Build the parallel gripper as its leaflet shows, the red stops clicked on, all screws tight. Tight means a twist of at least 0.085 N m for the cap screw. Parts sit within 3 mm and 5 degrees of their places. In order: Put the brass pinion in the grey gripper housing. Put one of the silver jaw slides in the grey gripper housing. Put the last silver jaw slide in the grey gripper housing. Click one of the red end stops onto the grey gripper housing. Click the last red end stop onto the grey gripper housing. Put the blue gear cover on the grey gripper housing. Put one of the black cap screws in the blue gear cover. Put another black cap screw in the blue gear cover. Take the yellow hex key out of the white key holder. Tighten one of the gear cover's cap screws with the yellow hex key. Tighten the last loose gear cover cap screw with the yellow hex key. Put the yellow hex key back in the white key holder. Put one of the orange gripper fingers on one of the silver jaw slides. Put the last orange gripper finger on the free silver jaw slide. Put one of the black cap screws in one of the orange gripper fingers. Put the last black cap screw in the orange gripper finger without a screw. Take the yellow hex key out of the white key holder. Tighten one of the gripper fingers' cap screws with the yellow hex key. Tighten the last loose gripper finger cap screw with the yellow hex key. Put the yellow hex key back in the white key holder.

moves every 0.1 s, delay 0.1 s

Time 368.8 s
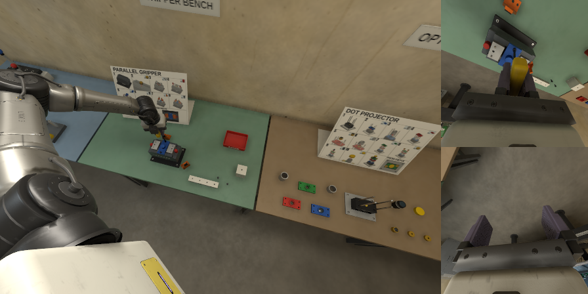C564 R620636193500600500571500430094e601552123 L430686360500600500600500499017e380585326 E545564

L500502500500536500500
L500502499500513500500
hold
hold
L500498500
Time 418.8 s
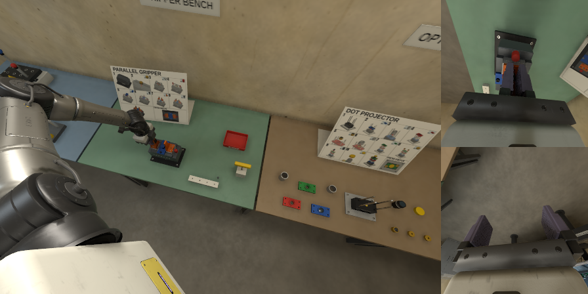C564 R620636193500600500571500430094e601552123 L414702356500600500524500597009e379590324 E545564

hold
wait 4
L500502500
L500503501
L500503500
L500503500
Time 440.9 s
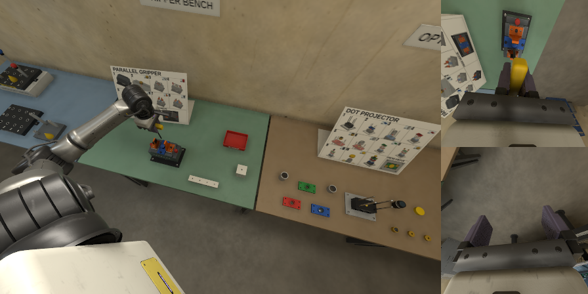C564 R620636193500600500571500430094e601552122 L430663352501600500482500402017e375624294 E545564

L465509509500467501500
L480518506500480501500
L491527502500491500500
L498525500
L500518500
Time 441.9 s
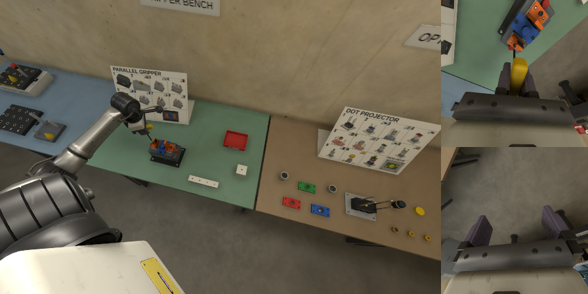C564 R620636193500600500571500430094e601552123 L417675356501600500524500403017e377631284 E545564

L500500500
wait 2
L501506500
L501511500
L500512500
L500509500
L500506500
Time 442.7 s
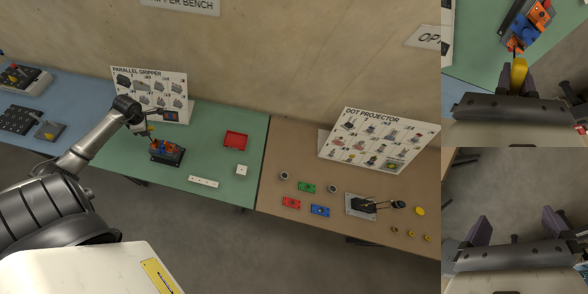C564 R620636193500600500571500430094e601552123 L417679355500600500524500403017e378632284 E545564

L500505500
L500504500
L500504500500503500500
L500503500500523500500
L500503499500546500500
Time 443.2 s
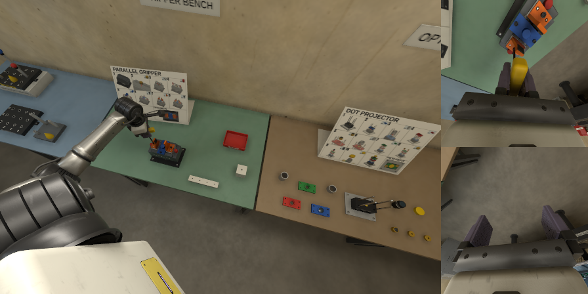C564 R620636193500600500571500430094e601552123 L417682355501600500523500403017e378632284 E545564

L500503499501558500500
L500503499501560500500
L499501499501561500500
L499501499500561500500
L499501499500561501500
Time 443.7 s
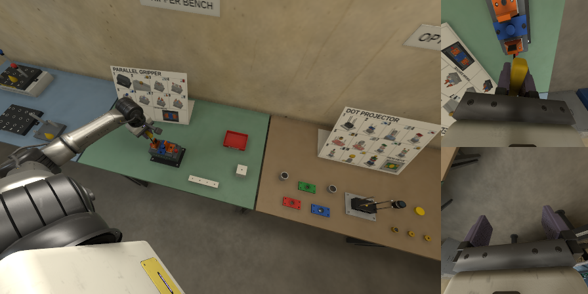C564 R620636193500600500571500430094e601552123 L417682355501600500432500427017e369618291 E545564

L499501499500561501500
L499501499501561500500
L499501499500557500500
L500501500500538500500
L500501500500516500500
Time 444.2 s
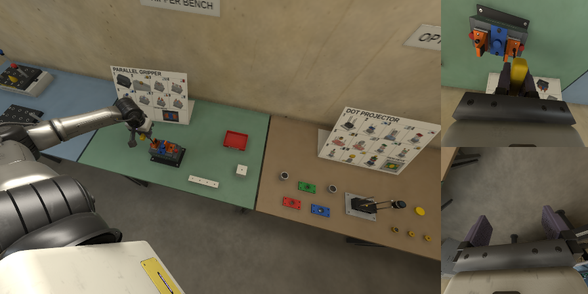C564 R620636193500600500571500430094e601552123 L417682355500600500404500529017e365603301 E545564

hold
hold
L500498500
L501495500500496500500
L501495500500479500500
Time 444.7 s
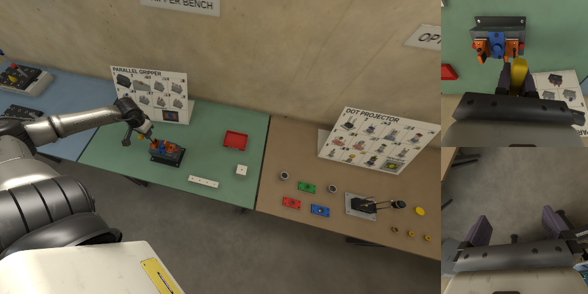C564 R620636193500600500571500430094e601552123 L416682355500600500409500542017e365600302 E545564

L501498500500460500500
L501500500500451500500
L501500500500449500500
L500499501500449501500
L500500500500449501500
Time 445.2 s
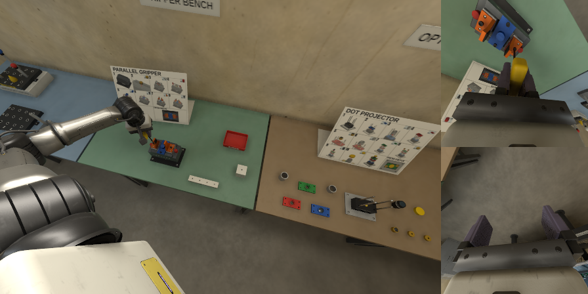C564 R620636193500600500571500430094e601552122 L417681355501600500405500467017e366609296 E545564

L501500501500449500500
L501500500500450500500
L500500501500450500500e513528485
L500500501500449500500
L500500500500449500500
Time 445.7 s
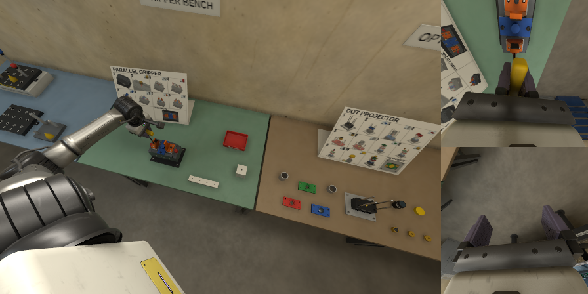C564 R620636193500600500571500430094e601552122 L417681355501600500470500405017e371622289 E545564

L500500501500453501500
L500504500500470500500
L500506500500493500500
L499505500500524500500
L500502500500548500500
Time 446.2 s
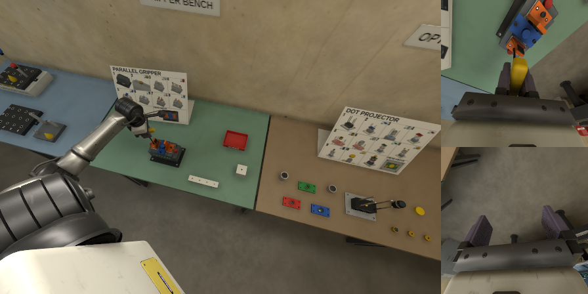C564 R620636192500600500571500430094e601552122 L417682355500600500519500402017e378632284 E545564

L500501500500559500500
L500501499500561501500
L499501499501561500500
L499501499501561500500
L499501499500561500500
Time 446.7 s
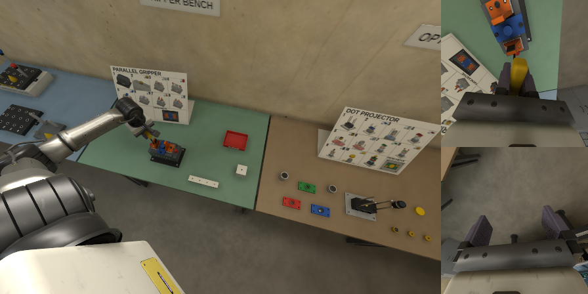C564 R620636193500600500571500430094e601552122 L417682355501600500422501437017e369617292 E545564

L499501500500561501500
L499501500500561500500
L499501500501561500500
L499501500501561500500
L499501500501561500500
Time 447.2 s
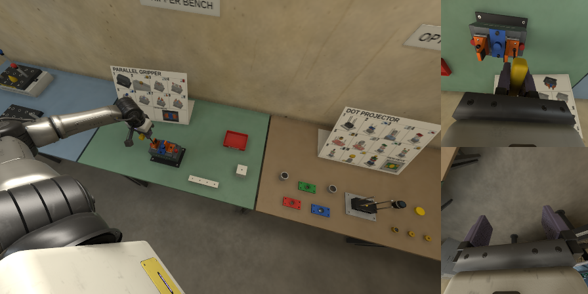C564 R620636193500600500571500430094e601552122 L417682355500600499410501543017e366601302 E545564

L500501500500561501500
L500501501500561501500
L500501501500561500500
L500501501500561500500
L500501500500561500500
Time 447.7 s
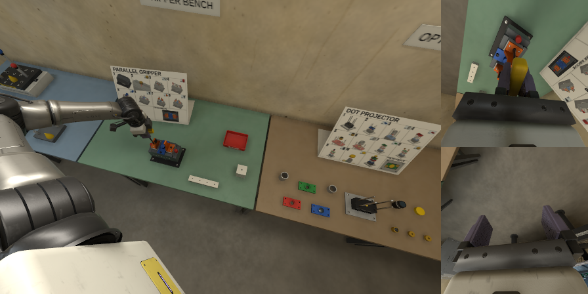C564 R620636193500600500571500430094e601552122 L417682356500600499500501600017e367588311 E545564

L500501500500560500500
L500501500500559500500
L500501500500559500500e503496504
L501501500500558500500
L501501500500558500500e501500501
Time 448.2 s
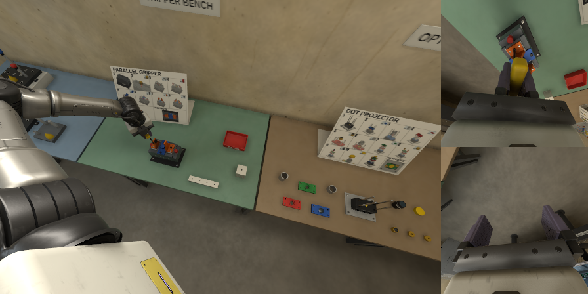C564 R620636193500600500571500430094e601552122 L417683356500600500584500555017e370581317 E545564

L501501500500558500500
L500501500500557500500e499501499
L500501500500541500500e498504497
L500501499500518500500
hold
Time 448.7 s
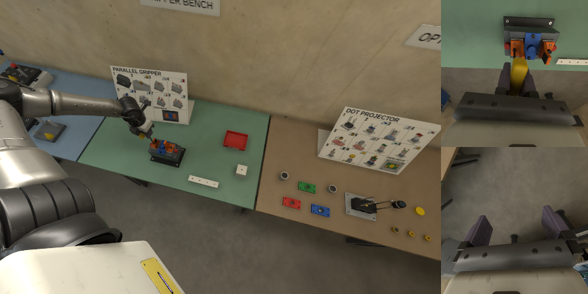C564 R620636193500600500571500430094e601552122 L417682356500600500592500461017e371581318 E545564

hold
L500498500
L500495500500496500500e493509490
L499495500500475500500e489518482
L499498500500452500500e490522481
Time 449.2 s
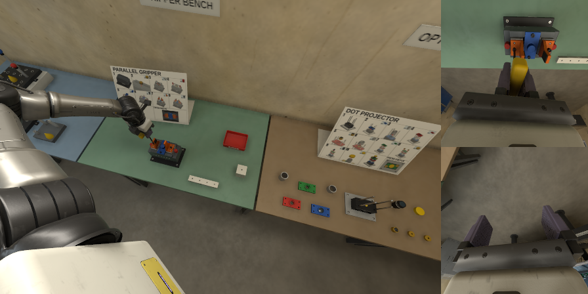C564 R620636193500600500571500430094e601552122 L417682356500600500591500460017e369582316 E545564

L500499500500441500500
L500500501500439500500
L499500500500439500500
L499500499501439500500
L499500499501440501500
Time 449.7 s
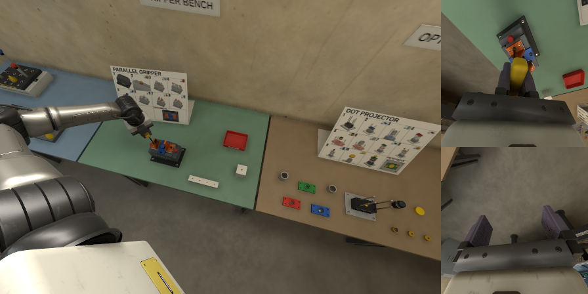C564 R620636193500600500571500430094e601552123 L417681356500600500576500565017e366594307 E545564

L499500499500440500500
L500500500500440500500
L500500499500441500500
L500500499500441500500
L500500500500440500500
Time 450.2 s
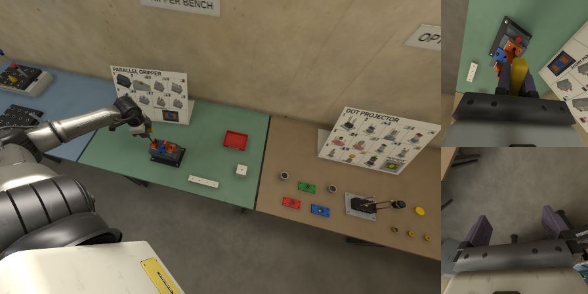C564 R620636193500600500571500430094e601552123 L416681356500600500477500597017e366606298 E545564

L500501500500439500500
L501500499500439500500
L501500499500439500500
L501500500500439501500
L501500500500439501500e519531484
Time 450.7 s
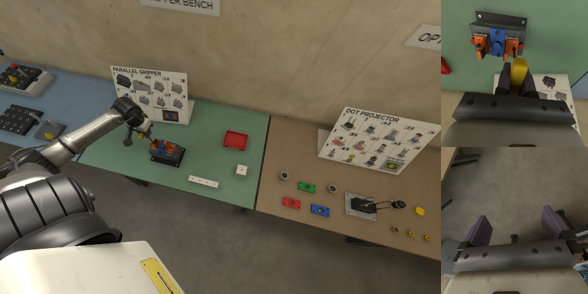C564 R620636193500600500571500430094e601552123 L416681355501600500402501521017e370620289 E545564

L501500500500440500500
L501501500500440500500
L501500501500439501500
L501500501500439501500e531531488
L501500501500439500500
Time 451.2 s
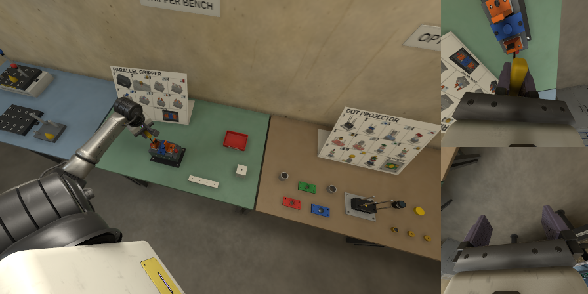C564 R620636193500600500571500430094e601552123 L417681355500600500439500421017e381636282 E545564

L500501500500440500500e526521493
L500500501500443500500e510507498
L499502501500462501500e499499501
L499505501e492494502
L500505500500517500500e473478508
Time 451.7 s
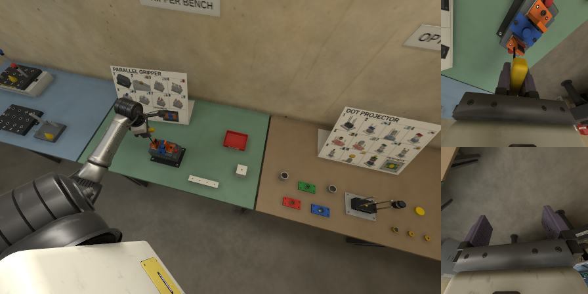C564 R620636193500600500571500430094e601552123 L417682355500600500521500402017e391644279 E545564

L500505499500544499500e463468513
L500505498500558499500
L501505498501562500500
L500505497501562501500
L500504498500562501500
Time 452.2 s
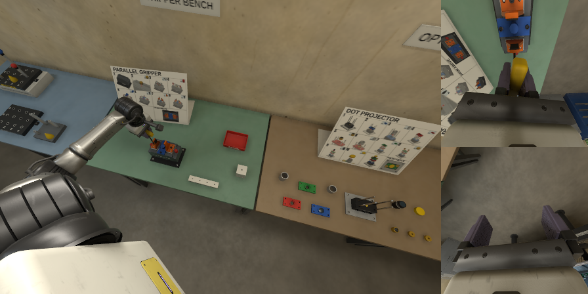C564 R620636193500600500571500430094e601552122 L417682356501600500442500418017e376630285 E545564

L499504498500562501500
L499504498500563500500
L498505498500563500500e489473515
L498505498500562501500
L499505498501561501500
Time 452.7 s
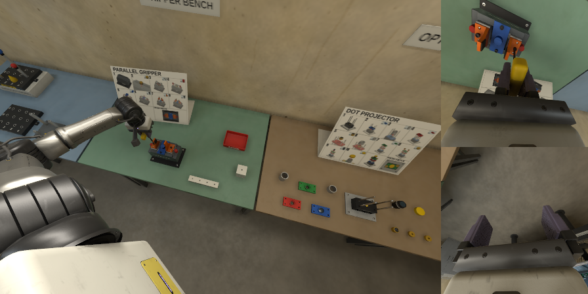C564 R620636193500600500571500430094e601552122 L417682356501600499401501517017e368613294 E545564

L499505499501560500500e496476515
L499505499500560500500e498482512
L499505499501561501500e500481514
L499505499501562501500e500477516
L499505500501562500500e502476518
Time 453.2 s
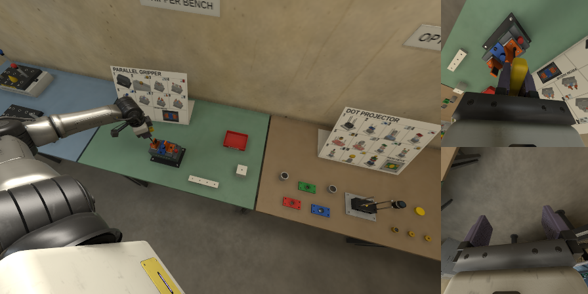C564 R620636193500600500571500430094e601552122 L417682355500600500470500595017e366601302 E545564

L499505500500562500500e504478518
L499505500501562500500
L499505500501563500500
L499505500501563500500
L500505500502562500500
